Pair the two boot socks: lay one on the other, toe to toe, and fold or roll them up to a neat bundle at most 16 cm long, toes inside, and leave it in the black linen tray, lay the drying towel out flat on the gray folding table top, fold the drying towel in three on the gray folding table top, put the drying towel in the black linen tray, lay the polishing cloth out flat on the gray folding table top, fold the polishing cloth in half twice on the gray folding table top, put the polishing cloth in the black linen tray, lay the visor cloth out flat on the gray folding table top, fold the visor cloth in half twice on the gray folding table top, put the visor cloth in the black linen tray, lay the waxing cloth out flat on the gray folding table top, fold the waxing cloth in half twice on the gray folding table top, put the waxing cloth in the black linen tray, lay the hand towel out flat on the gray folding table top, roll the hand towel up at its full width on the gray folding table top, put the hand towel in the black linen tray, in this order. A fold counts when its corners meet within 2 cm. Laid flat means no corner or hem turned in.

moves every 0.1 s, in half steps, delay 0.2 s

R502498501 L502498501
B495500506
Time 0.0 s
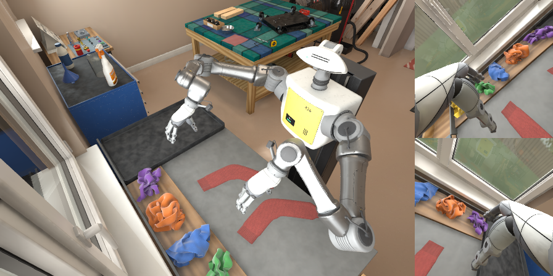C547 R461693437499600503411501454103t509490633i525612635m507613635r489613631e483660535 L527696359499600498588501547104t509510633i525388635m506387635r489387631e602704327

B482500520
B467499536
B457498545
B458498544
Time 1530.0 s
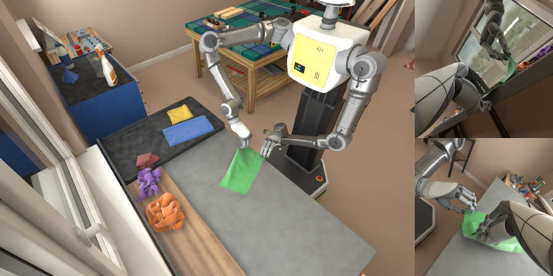C547 R533751473498600499562501422000t517543636i526555636m506555637r489551631e493639549 L561766466455549425525587542024t515470634i525430636m506429635r489429631e653737461

Rt503522492 L502492497i500506500m500505500r500505500
Rt503522492 L501492498t501496500i500506500m500505500r500505500
Rt503522492 L500494500t501494500i500506500m500505500r500505500
Rt503522492 L500496500t501494500i500506500m500505500r500505500
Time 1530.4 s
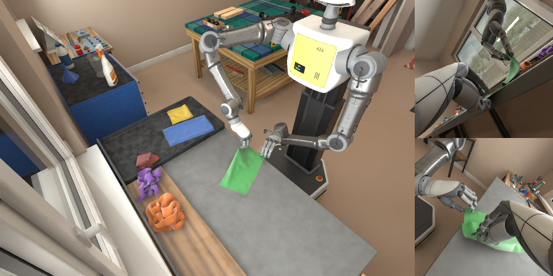C547 R533751473498600499562501422000t517543636i526555636m506555637r489551631e493639549 L561765465456549425525587542014t516467635i525437636m506435635r489435631e654737460

Rt503522492 Lt501495500i500507500m500505500r500505500
Rt503522492 Lt501495500i500507499m500505500r500505500
Rt503522492 Lt501495500i500506499m500505500r500505500
Rt503522492 Lt501493500m500506500r500505500
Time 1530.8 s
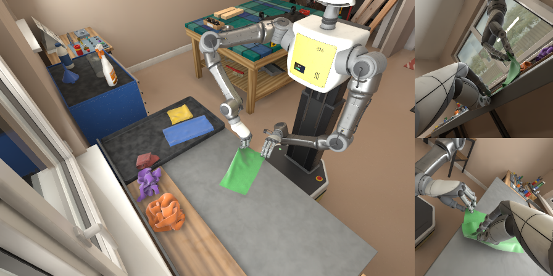C547 R533751473498600499562501422000t517543636i526555636m506555637r489551631e493639549 L561764465456549425525587542001t517461635i525444636m506441636r489441632e654737460

Rt503522492 Lt501495499m500506499r500505500
Rt503522492 Lt501490497i498505498m500503498
Rt503522492 Lt502485495i497508497m500504497
Rt503522492 Lt502483495i497509497m499505498
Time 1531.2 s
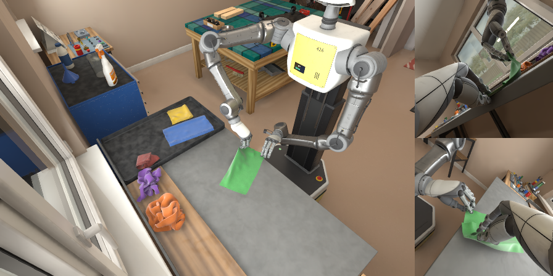C547 R533751473498600499562501422000t517543636i526555636m506555637r489551631e493639549 L561764465456548425525587542000t516461636i526446636m507445637r489447632e654737460

Rt503522492 Lt502484495m499505498
Rt503522492 Lt502484495
Rt503522492 Lt502484495
Rt503522492 Lt502484495
Rt503522492 Lt502484495
Rt503522492 Lt502483495
Rt503522492 Lt502483495
Rt503522492 Lt502484495
Rt503522492 Lt502484495
Rt503522492 Lt502484495
Rt503522492 Lt502484495
Rt503522492 Lt502482494
Rt503522492 Lt503476491i496512495m500507496
Rt503522492 Lt503474490i496514494
Rt503522492 Lt503474490
Rt503522492 Lt503474490
Rt503522492 Lt503474490
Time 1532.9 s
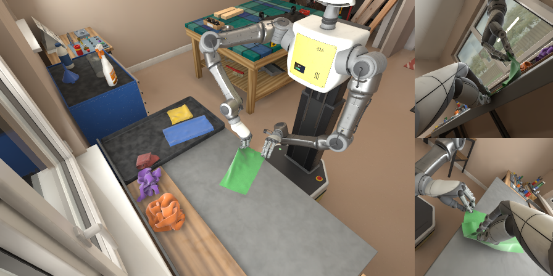C547 R533751473498600499562501422000t517543636i526555636m506555637r489551631e493639549 L561764465455548425525587542000t517460636i524446635m507446636r489449632e654737460

Rt503522492 Lt503474490
Rt503522492 L503498500t503474490
R502494501t503522492 L502486501501500498500t503474490
R502486501497500498500t503522492 L502472501503502495500t503474490
R499476502493502495500t503522492 L501454498507504493500t503474490e529500493
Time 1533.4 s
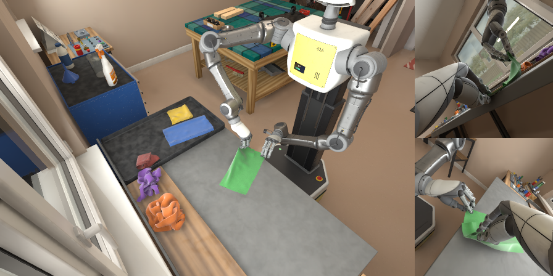C547 R533751473498600499562501422000t517543636i526555636m506555637r489551631e493639549 L561764465455548425524587542000t517460636i526446636m507446636r489449632e654737460

R498470503490504493500t503522492 L500438493512508489500t503474490e542498493
R494466505489504492500t503522492 L499430480516512487500t503474490
R491464506489504492500t503522492 L496432468519516487500t503474490
R488464504489506492500t503522492 L491436457519516487500t503474490
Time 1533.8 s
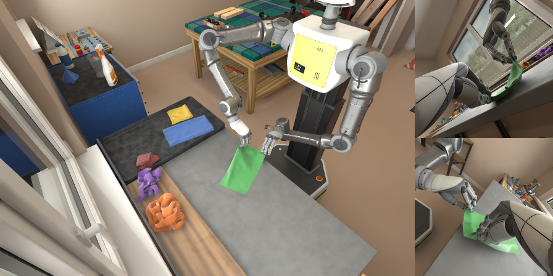C547 R532747473501600495561496421000t517543636i526555636m506555637r489551631e493638553 L560755464456556429531583546000t517459636i526446636m507446636r489449632e659737458

R484464501489506492500t503522492 L486438454519516487500t503475490
R483466500489506492500t503522492 L484436457518516485500t503475490e499482443
R485464497490506493500t503522492 L482436460516516487500t503475490
R485462494492508494500t503522492 L479438463516512487500t503475490
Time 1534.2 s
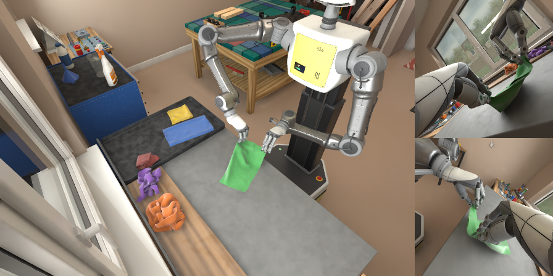C547 R530739473506599486557485419000t517543636i526555636m506555637r489551631e492635561 L558742456456570444545571554000t517459636i526446636m507446636r489449632e665734449

R485458490493510495500t503522492 L475440466514508488500t503475490
R483456486494510498500t503522492 L473440469512506486500t503475490e450490474
R481456482494510498500t503522492 L470440469512506486500t503475490
R474456477494510498500t503522492 L468440465512506486500t503475490
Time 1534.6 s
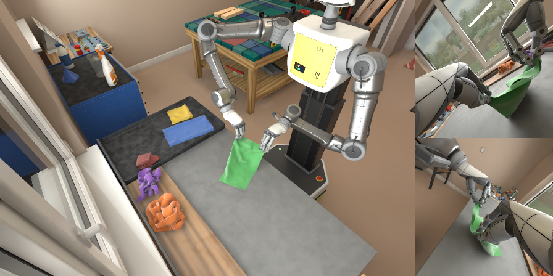C547 R526731472510597480552478417000t517543636i526555636m506555637r489551631e491632566 L554730448459581457557559557000t517459635i526446636m507446636r489449632e661731440

R472456478495510497500t503521492 L468440463512504486500t503475490e433478470
R472456478495510497500t503521492 L466442464513504485500t503475490
R471456475494510498500t503522492 L467442467513506485500t503475490
R470458474492510497500t503521492 L466442471512506486500t503475490
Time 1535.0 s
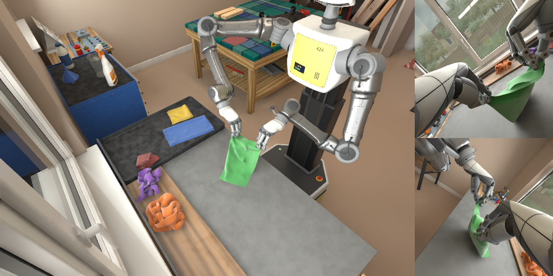C547 R521722467510596475545474415000t517543636i526555636m506555637r489551631e492628568 L547718441466588467565547559000t517459635i526446636m507446636r489449632e648728434

R471458475492512497500t503521492 L465440473512506486500t503475490e426462473
R474458477494512498500t502521492 L465440473512506486500t503475490
R476458478496510499500t502521492 L465438473512506486500t503475490
R477460477494510498500t502521492 L468438475509504487500t503475490e430446468
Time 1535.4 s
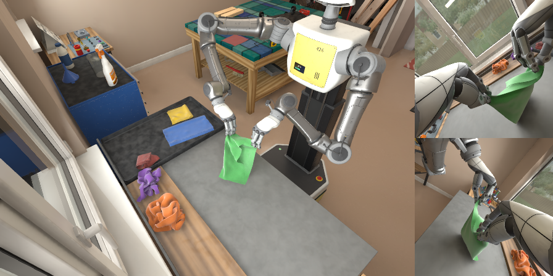C547 R514714461510595470538468413000t517543636i526555636m506555637r489551631e492624569 L539706435475594477572534560000t517459635i526446636m507446636r489449632e633721429

R478464475494510498500t502521492 L470438474507502490500t503475490
R480466476496510499500t502521492 L468438475507502490500t503475490
R481464475494510501500t502521492 L469438478507502490500t503475490
R481464475494510501500t502521492 L469438478507502490500t503475490
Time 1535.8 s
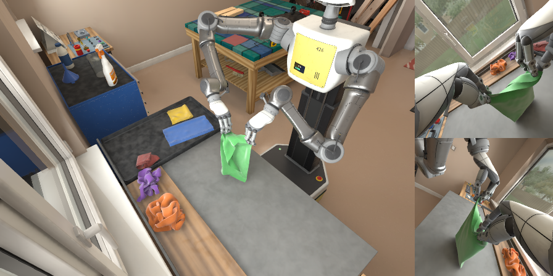C547 R509706456510594466531465412000t517543635i526555636m506555637r489551631e492623569 L532694429483598485577522560000t517459635i526446636m507446636r489449632e618711423

R481466475494510498500t502521492 L470440477507502490500t503475490e447442485
R482464473494510498500t502521492 L471440475506502492500t503475490e454434475
R482466473496510499500t502521492 L474440474506500492500t503475490e467422457
R486472478496508499500t502521492 L478448479507500493500t503475490e478426455
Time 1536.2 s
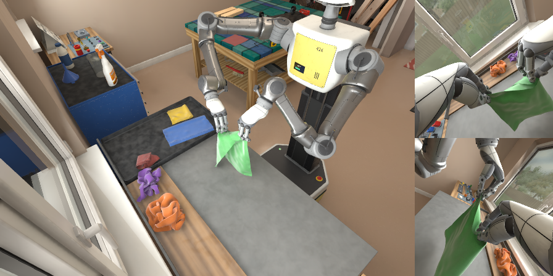C547 R504698450508592462524462411000t517543635i526555636m506555637r489551631e492624570 L525681424491599491579512560000t517459635i526446636m507446636r489449632e606699420

R490478483496506499500t502521492 L483460486505500496500t503475490e486442468
R497488490497504500500t502521492 L492476494t503475490
R501494498t502521492 L498488499500502500500t503475490
Rt502521492 Lt503475490
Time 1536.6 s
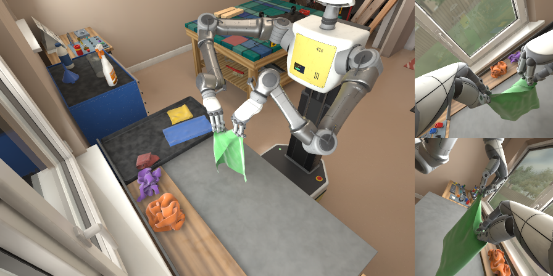C547 R500693444507591459519459411000t517543635i526555636m506555637r489551631e492625569 L520671420497600496580505560000t517459635i526446636m507446636r489449632e600685412

Rt502521492 Lt503475490
Rt502521492 Lt503475490
Rt502521492 Lt503475490
R506500499t502521492 Lt503475490
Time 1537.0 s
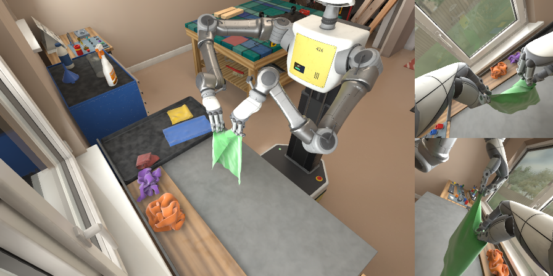C547 R500692444506591459518458411000t517543635i526555636m506555637r489551631e492626569 L519670420497600496581505559000t517458635i526446636m507446636r489449632e600684412

R507500497t502521492 Lt503476490
Rt502521492 Lt503475490
Rt502521492 Lt503475491
Rt502521492 Lt503476491
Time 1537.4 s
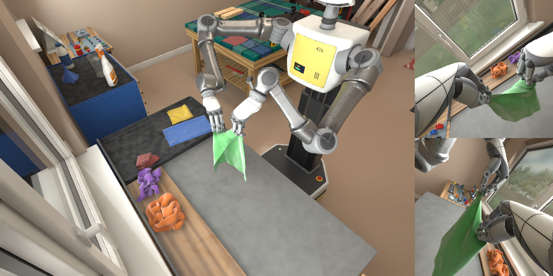C547 R500692444506591459518458411000t517543635i526555636m506555637r489551631e492627569 L519670420497600496581505559000t517458635i526446636m507446636r489449632e600684412

Rt502521492 Lt503476490
Rt502521492 Lt503476490
Rt502521492 Lt503476490
Rt502521492 Lt503475490
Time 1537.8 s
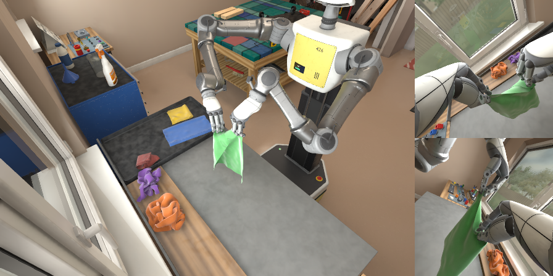C547 R500692444506591459518458411000t517543635i526555636m506555637r489551631e492627569 L519670420497600496581505559000t517458635i526446636m507446636r489449632e600684412

Rt502521492 Lt503475490
Rt502521492 Lt503476490
Rt502521492 Lt503476490
Rt502521492 Lt503475490
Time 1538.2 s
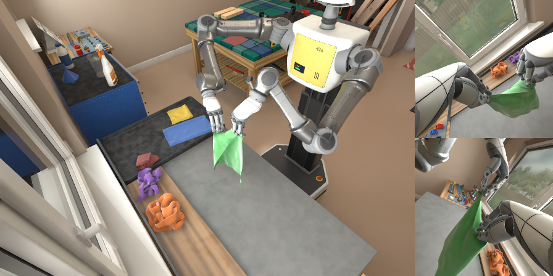C547 R500692444506591459518458411000t517543635i526555636m506555637r489551631e492627569 L519670420497600496581505559000t517458635i526446636m507446636r489449632e600684412

Rt502521492 Lt503475491m499507497
Rt502521492 Lt503475491
Rt502521492 Lt503475490
Rt502521492 Lt503475490
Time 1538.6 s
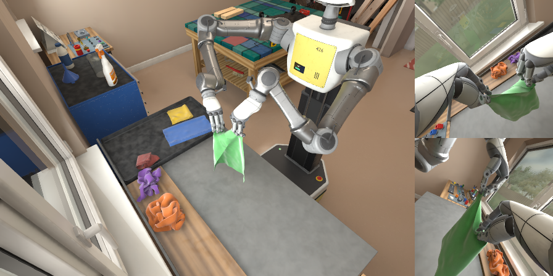C547 R500692444506591459518458411000t517543635i526555636m506555637r489551631e492627569 L519670420497600496581505559000t517458635i526446636m507446636r489449632e600684412

Rt502521492 Lt503475490
Rt502521492 Lt503475490
Rt502521492 Lt503475490
Rt502521492 Lt503475490
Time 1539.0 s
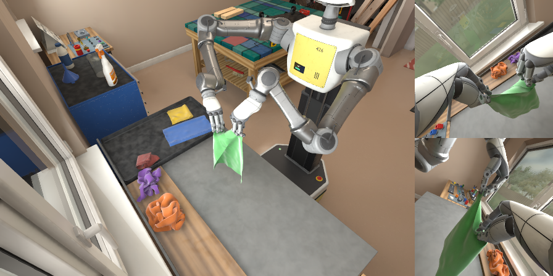C547 R500692444506591459518458411000t517543635i526555636m506555637r489551631e492627569 L519670420497600496581505559000t517458635i526446636m507446636r489449632e600684412

Rt502521492 Lt503475490
Rt502521492 Lt503475490
Rt502521492 Lt503475490
Rt502521492 Lt503475490
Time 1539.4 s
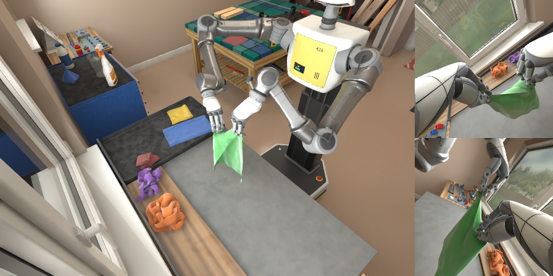C547 R500692444506591459518458411000t517543635i526555636m506555637r489551631e492627569 L519670420497600496581505559000t517458635i526446636m507446636r489449632e600684412

Rt502521492 Lt503475490
R504500501502502501500t502521492 Lt503475490
R507500500503506500500t502521492 Lt503475490e503492492
R506498502506512499500t502521492 L502496501t503475490e505486486
